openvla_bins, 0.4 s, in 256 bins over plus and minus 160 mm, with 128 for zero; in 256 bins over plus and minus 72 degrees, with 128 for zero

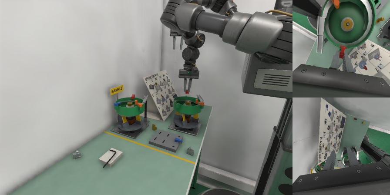R 213 -338 1007, -1 95 32, 100 1 0, 36. L 248 -48 902, -1 95 32, -99 -6 13, 13. Base. Camera 442, 1 -95 -32

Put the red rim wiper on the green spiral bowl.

128 128 128 128 128 128 83 127 140 130 128 128 128 1 128 128 128
